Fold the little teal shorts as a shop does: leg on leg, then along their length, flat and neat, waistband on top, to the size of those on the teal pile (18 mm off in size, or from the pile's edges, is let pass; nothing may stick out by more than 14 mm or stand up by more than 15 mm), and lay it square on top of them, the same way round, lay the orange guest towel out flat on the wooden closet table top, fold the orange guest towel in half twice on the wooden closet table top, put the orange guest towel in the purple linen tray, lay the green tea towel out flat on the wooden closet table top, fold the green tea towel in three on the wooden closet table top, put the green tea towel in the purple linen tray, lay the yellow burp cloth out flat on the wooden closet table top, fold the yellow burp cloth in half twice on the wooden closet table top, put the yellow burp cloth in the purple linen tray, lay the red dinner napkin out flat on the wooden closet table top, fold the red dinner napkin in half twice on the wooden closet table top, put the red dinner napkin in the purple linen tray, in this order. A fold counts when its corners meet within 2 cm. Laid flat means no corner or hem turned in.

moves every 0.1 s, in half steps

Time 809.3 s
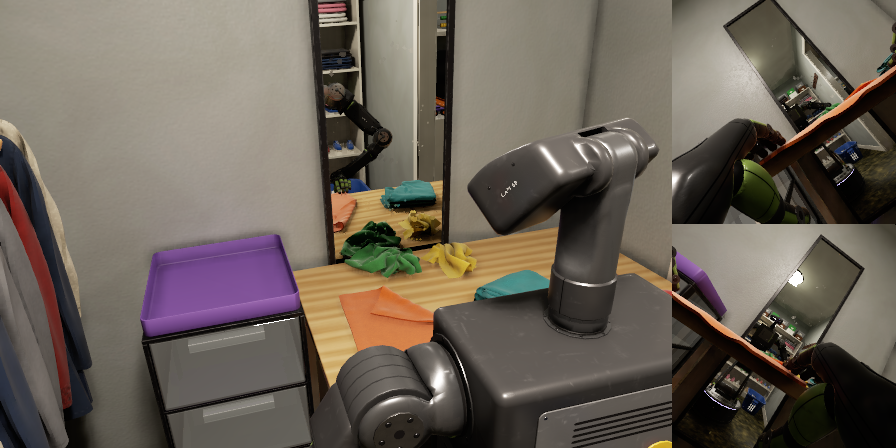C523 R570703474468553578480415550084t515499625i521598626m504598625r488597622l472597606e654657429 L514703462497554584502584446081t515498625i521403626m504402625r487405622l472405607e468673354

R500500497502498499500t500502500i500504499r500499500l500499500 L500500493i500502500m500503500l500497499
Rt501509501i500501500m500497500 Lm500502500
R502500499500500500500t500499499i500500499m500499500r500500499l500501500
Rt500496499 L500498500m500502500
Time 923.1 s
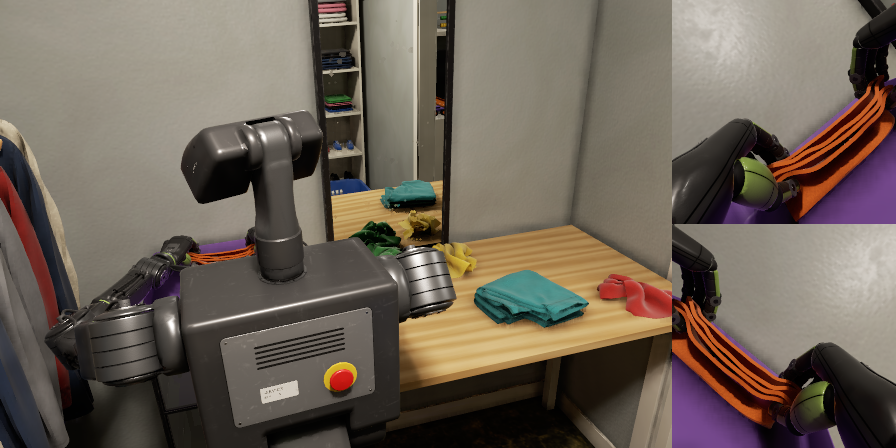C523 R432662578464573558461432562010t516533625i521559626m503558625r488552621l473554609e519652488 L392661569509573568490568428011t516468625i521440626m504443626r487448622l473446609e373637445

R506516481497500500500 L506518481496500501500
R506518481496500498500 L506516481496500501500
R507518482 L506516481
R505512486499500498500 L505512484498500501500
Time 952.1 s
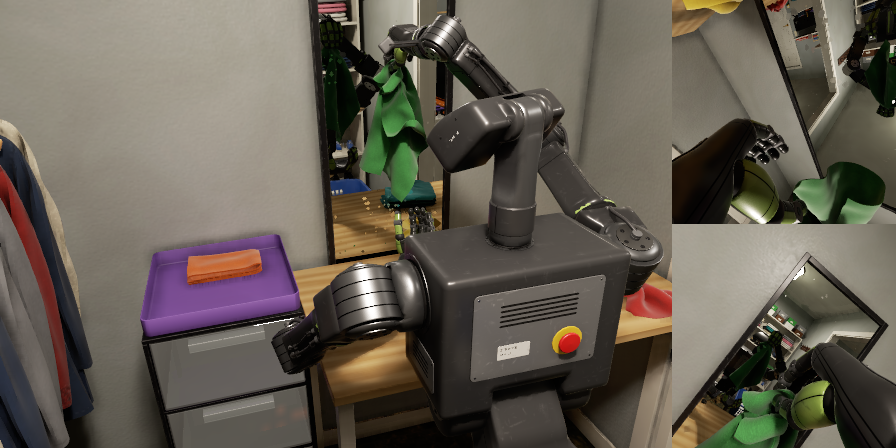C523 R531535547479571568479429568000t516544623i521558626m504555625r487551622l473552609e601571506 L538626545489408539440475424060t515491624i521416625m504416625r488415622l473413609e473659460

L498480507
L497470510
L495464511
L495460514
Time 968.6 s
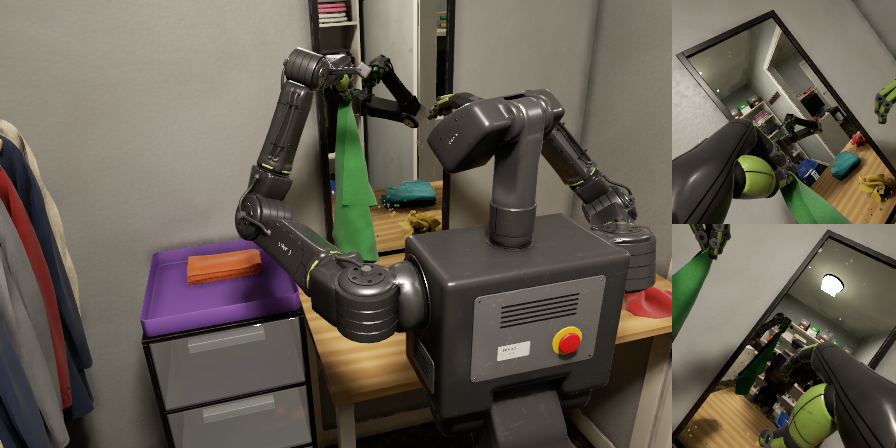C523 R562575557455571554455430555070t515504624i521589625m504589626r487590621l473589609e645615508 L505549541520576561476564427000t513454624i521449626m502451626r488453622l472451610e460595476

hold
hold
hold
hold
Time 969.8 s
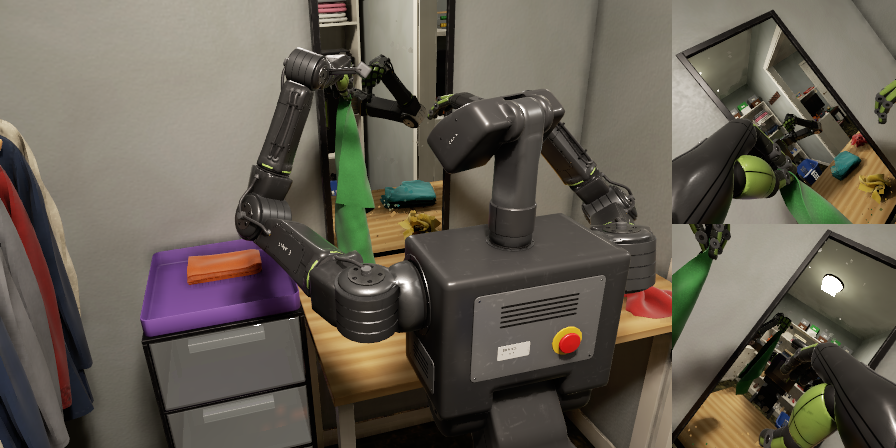C523 R562575557455571554455430555070t515504624i521589625m504589626r487590621l473589609e645615508 L505549541520576561476564427000t513454624i521449626m502451626r488453622l472451610e460595476

hold
hold
hold
hold
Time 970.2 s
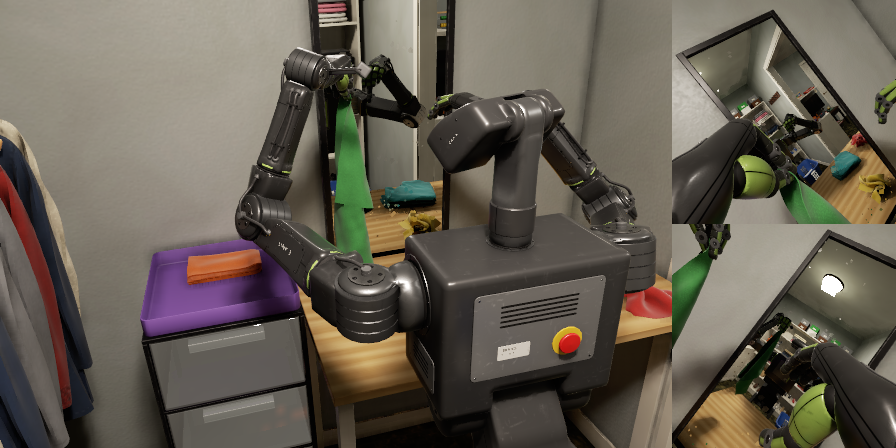C523 R562575557455571554455430555070t515504624i521589625m504589626r487590621l473589609e645615508 L505549541520576561476564427000t513454624i521449626m502451626r488453622l472451610e460595476

hold
hold
hold
hold
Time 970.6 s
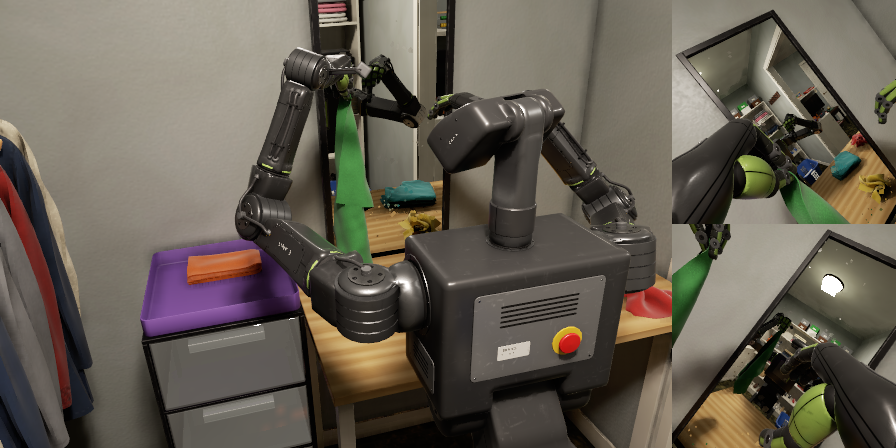C523 R562575557455571554455430555070t515504624i521589625m504589626r487590621l473589609e645615508 L505549541520576561476564427000t513454624i521449626m502451626r488453622l472451610e460595476

hold
hold
hold
hold
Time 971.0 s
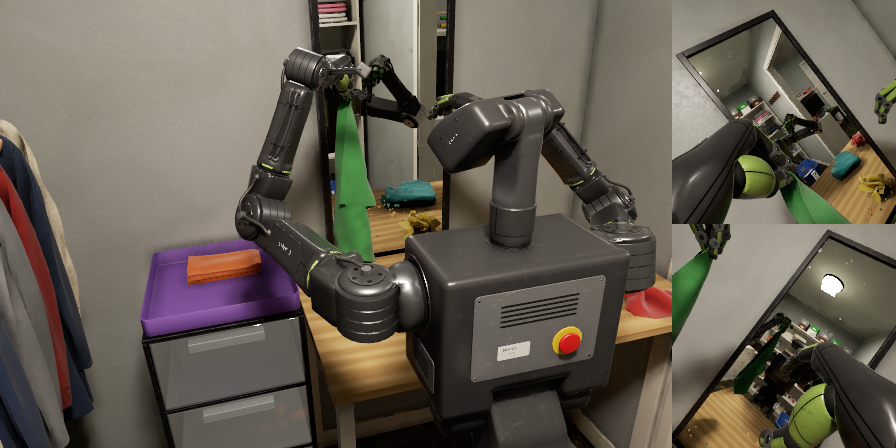C523 R562575557455571554455430555070t515504624i521589625m504589626r487590621l473589609e645615508 L505549541520576561476564427000t513454624i521449626m502451626r488453622l472451610e460595476

R495512489505498504500t500501500
R486530481509498506500t500502500r500499500l500501500
R480548473511500509500t500501500i500499500m500499500l500499501
R476558463514498512500t500502500m500500499r500498500l500500501
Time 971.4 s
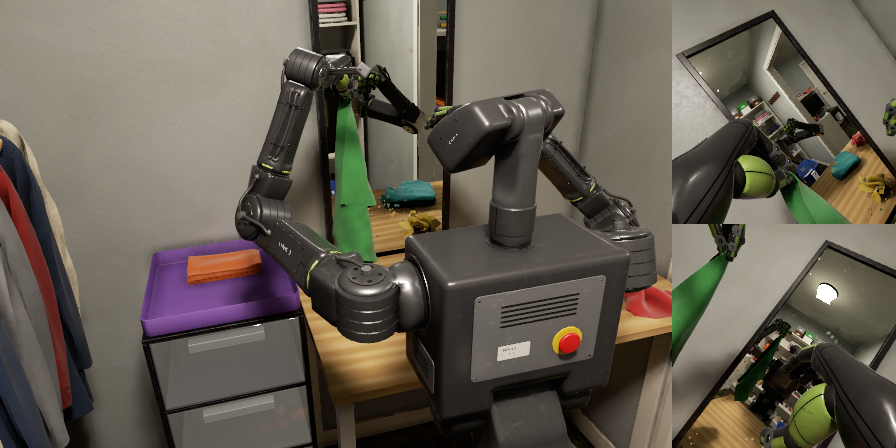C523 R559583553451565558458424550069t515505624i521589625m504589626r487589621l472590609e646622506 L505549541520576561476564427000t513454624i521449626m502451626r488453622l472451610e460595476

R473566460515498514500t500506500i500497500m500498500
R472568461515498514500t500502500m500498500r500498500
R469568461515498514500t500505500i500497500e494584462
R469568461515498514500t500499500i500499500m501500500l500501500e490588455
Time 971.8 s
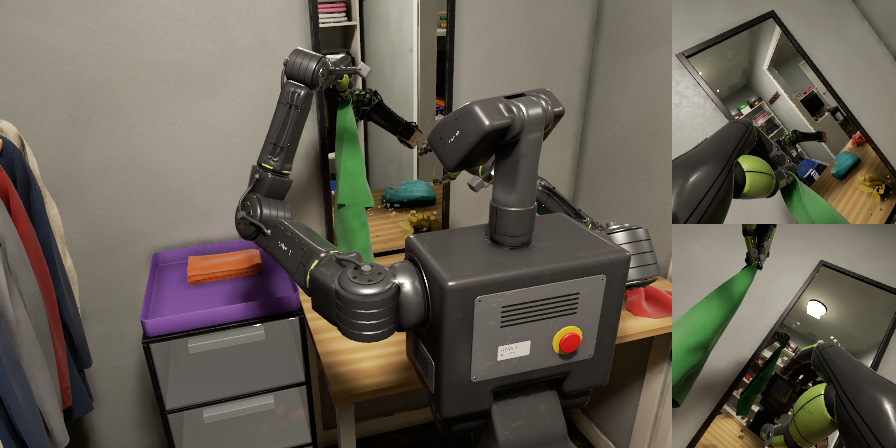C523 R552597545444552564466415540062t515510624i521586625m504587625r487587621l473588610e647640499 L505549541520576561476564427000t513454624i521449626m502451626r488453622l472451610e460595476

R470568460517498513500i500499500m500498500r500499500l499503499e481594447
R470568460517498513500t500500501m500499500r500498500l500500499e476598436
R470566460516498515500t500500501i500499500m500498500l499501499e471594427
R472564461515498514500t500501500m500499500l500498500
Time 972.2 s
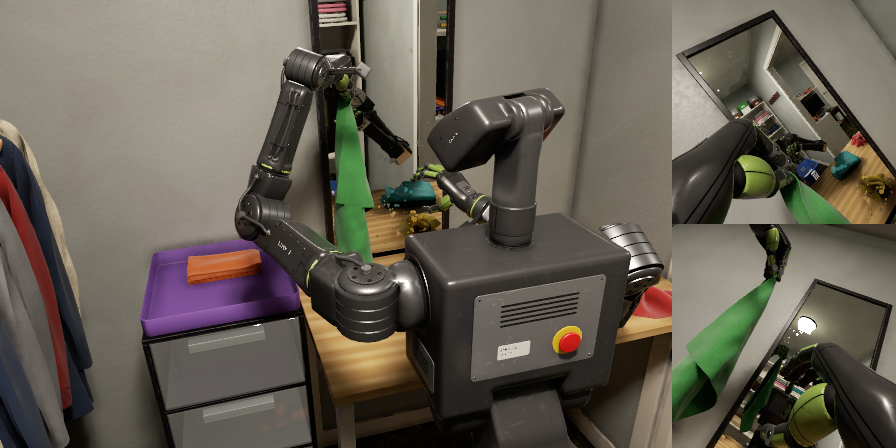C523 R546611537438538569475407529061t515509625i521585625m504586625r487585621l472589609e642660486 L505549541520576561476564427000t513454624i521449626m502451626r488453622l472451610e460595476

R478552469513500511500t500505499i500497500
R485536479510500507500t500500499i500499500m500499500
R495520489t500504500i500497500m500497500
R499506496t500497500i500501500m500499500
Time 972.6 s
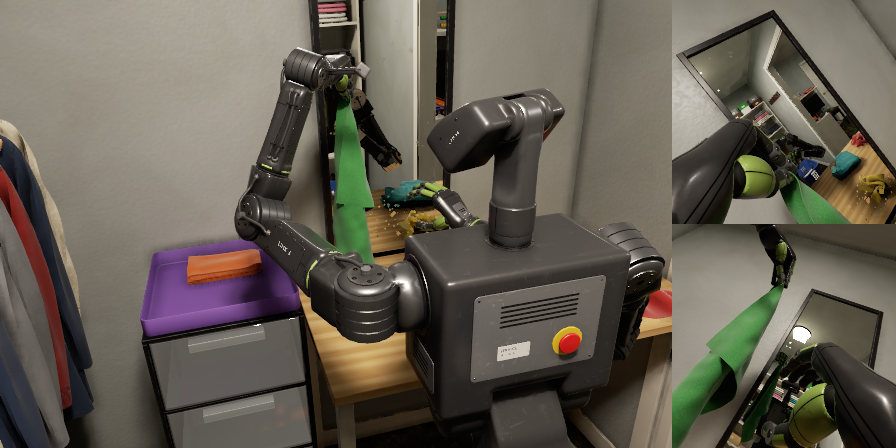C523 R543618533436531571479405523056t515512624i521583625m504584625r487585621l472587609e637671473 L505549541520576561476564427000t513454624i521449626m502451626r488453622l472451610e460595476

Rt500498500
hold
hold
hold
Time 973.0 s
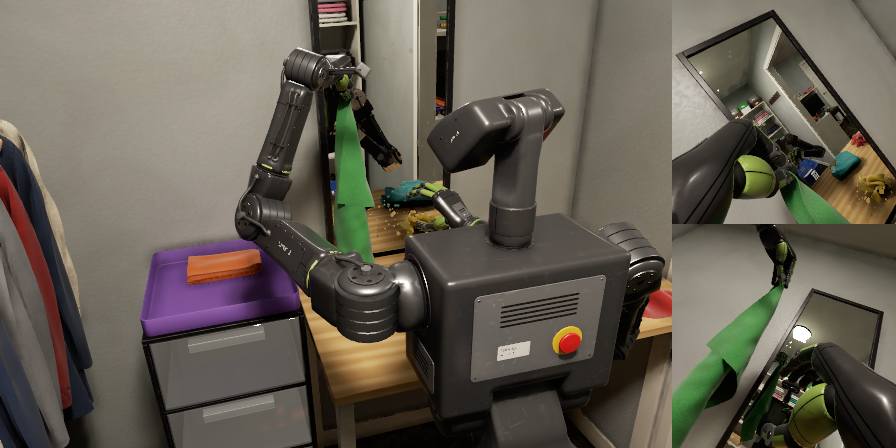C523 R543618533436531571479405523060t515510624i521584625m504584625r487585621l472587609e637671473 L505549541520576561476564427000t513454624i521449626m502451626r488453622l472451610e460595476

hold
hold
hold
hold
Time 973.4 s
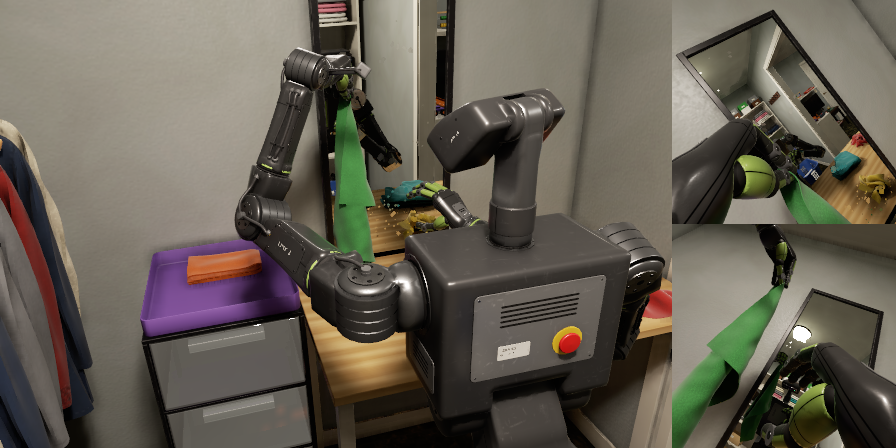C523 R543618533436531571479405523060t515510624i521584625m504584625r487585621l472587609e637671473 L505549541520576561476564427000t513454624i521449626m502451626r488453622l472451610e460595476

hold
hold
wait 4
R508496504494498499500 L500498497500502500500
R515494511486496498500 L502498496500504500500
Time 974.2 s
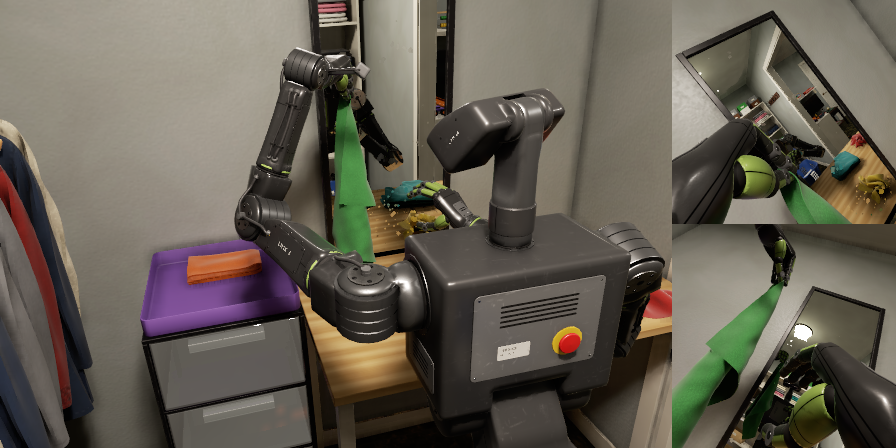C523 R544618534436534569479406526060t515510624i521584625m504584625r487585621l473587609e638670474 L505549541520576561476564428000t513454624i521449626m502451626r488453622l472451610e460595476

R523492518478492497500 L502498496500506500500
R527492523472490496500 L503498498502508499500
R529490523468490494500 L502496499502508499500
R527490520468490494500 L503496498500508500500
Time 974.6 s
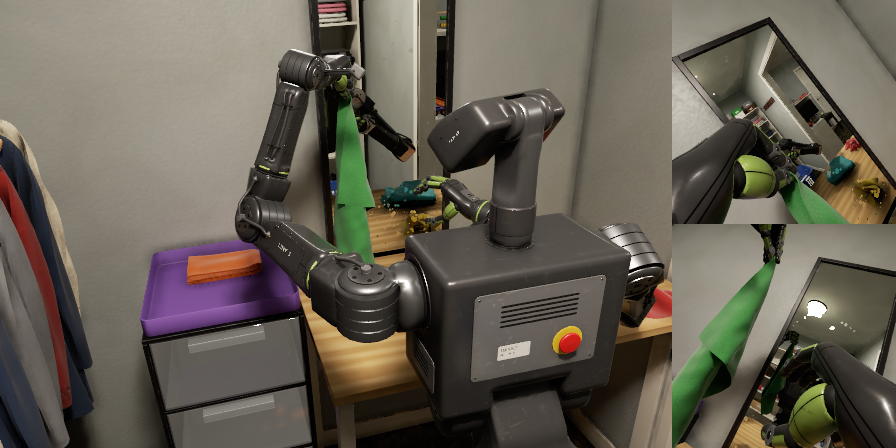C523 R549617538433549555473414543060t515510624i521584625m504584625r487585621l473587609e648658483 L505549541524576560472565429000t513454624i521449626m502451626r488453622l472451610e460596476

R524492519468488494500 L504498495500508500500
R523492521468488494500 L504498492502508499500
R521492522468490494500 L502498493502508499500
R520492520468490494500 L504498495502508499500
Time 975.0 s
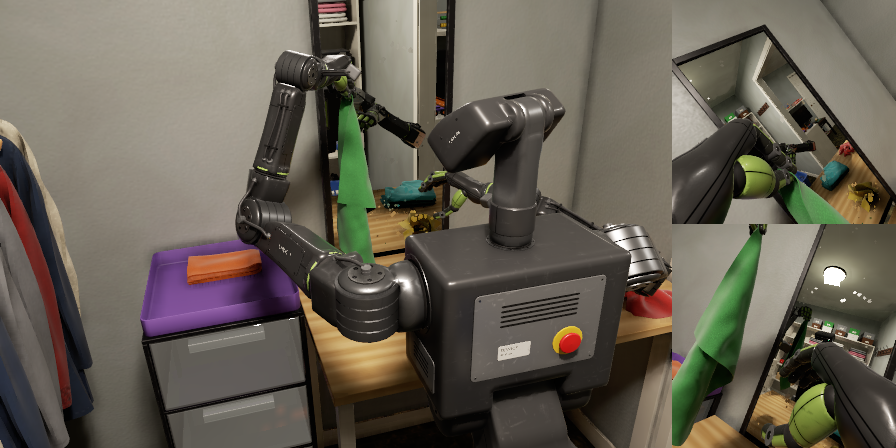C523 R554617543432564536465428560060t515510624i521584625m504584625r487585621l473587609e658643490 L506549541528575559468566432000t512454624i521449626m502451626r488453622l472451610e460596476

R517494517469488495500 L505498494502508499500
R515492514469488495500 L505498494500508500500
R512492513468490494500 L505498494500508500500
R511492512468490494500e501456519 L505498494502508499500
